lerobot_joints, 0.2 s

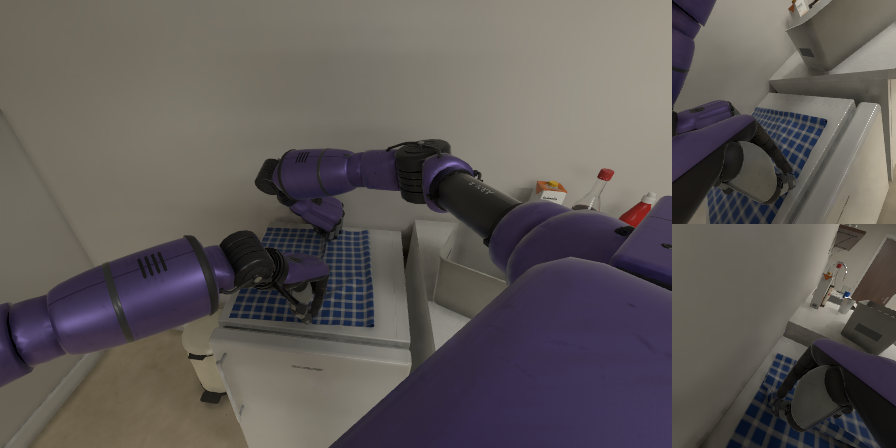R joints 84 33 -100 60 65 -105 167, 874 -607 40, 22 -20 -95, -68 -73 0, 0, tips 26 66 216, 28 98 218, 11 76 119, -18 72 107, -37 69 97. L joints 79 -6 -96 83 -118 50 -154, 591 -342 41, 0 0 -100, -34 94 0, 0, tips 27 -70 216, 30 -94 218, 12 -79 110, -18 -75 98, -39 -73 89. Torso joints 520. Head -38 34. Camera 113 -55 725, 65 -51 -57, -61 -79 1
{"right_j1.pos": 84.5, "right_j2.pos": 32.6, "right_j3.pos": -100.1, "right_j4.pos": 59.8, "right_j5.pos": 65.3, "right_j6.pos": -105.1, "right_j7.pos": 166.5, "right_grip.pos": 0, "right_thumb_x.pos": 26.4, "right_thumb_y.pos": 66.5, "right_thumb_z.pos": 215.9, "right_index_x.pos": 28.4, "right_index_y.pos": 98.5, "right_index_z.pos": 217.7, "right_middle_x.pos": 11.2, "right_middle_y.pos": 76.0, "right_middle_z.pos": 118.9, "right_ring_x.pos": -17.5, "right_ring_y.pos": 71.7, "right_ring_z.pos": 107.3, "right_little_x.pos": -37.4, "right_little_y.pos": 69.2, "right_little_z.pos": 97.0, "left_j1.pos": 79.4, "left_j2.pos": -5.9, "left_j3.pos": -95.6, "left_j4.pos": 82.6, "left_j5.pos": -117.8, "left_j6.pos": 50.0, "left_j7.pos": -153.8, "left_grip.pos": 0, "left_thumb_x.pos": 26.9, "left_thumb_y.pos": -69.8, "left_thumb_z.pos": 216.3, "left_index_x.pos": 30.1, "left_index_y.pos": -93.9, "left_index_z.pos": 218.4, "left_middle_x.pos": 11.6, "left_middle_y.pos": -79.0, "left_middle_z.pos": 110.0, "left_ring_x.pos": -17.9, "left_ring_y.pos": -75.3, "left_ring_z.pos": 98.0, "left_little_x.pos": -38.8, "left_little_y.pos": -73.0, "left_little_z.pos": 88.6, "t1.pos": 520.2, "pan.pos": -37.9, "tilt.pos": 34.0}

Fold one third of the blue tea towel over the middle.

{"right_j1.pos": 84.4, "right_j2.pos": 31.9, "right_j3.pos": -99.9, "right_j4.pos": 59.1, "right_j5.pos": 65.2, "right_j6.pos": -105.1, "right_j7.pos": 166.4, "right_grip.pos": 9, "right_thumb_x.pos": 26.4, "right_thumb_y.pos": 49.5, "right_thumb_z.pos": 217.9, "right_index_x.pos": 26.4, "right_index_y.pos": 114.5, "right_index_z.pos": 219.7, "right_middle_x.pos": 11.1, "right_middle_y.pos": 75.7, "right_middle_z.pos": 128.5, "right_ring_x.pos": -17.5, "right_ring_y.pos": 70.8, "right_ring_z.pos": 114.9, "right_little_x.pos": -37.4, "right_little_y.pos": 68.2, "right_little_z.pos": 104.0, "left_j1.pos": 79.4, "left_j2.pos": -6.0, "left_j3.pos": -95.6, "left_j4.pos": 82.5, "left_j5.pos": -117.8, "left_j6.pos": 50.0, "left_j7.pos": -153.9, "left_grip.pos": 0, "left_thumb_x.pos": 29.5, "left_thumb_y.pos": -97.0, "left_thumb_z.pos": 205.9, "left_index_x.pos": 33.8, "left_index_y.pos": -68.1, "left_index_z.pos": 207.1, "left_middle_x.pos": 11.6, "left_middle_y.pos": -79.0, "left_middle_z.pos": 109.9, "left_ring_x.pos": -18.3, "left_ring_y.pos": -75.9, "left_ring_z.pos": 97.6, "left_little_x.pos": -38.0, "left_little_y.pos": -72.9, "left_little_z.pos": 88.5, "t1.pos": 520.2, "pan.pos": -37.9, "tilt.pos": 33.8}
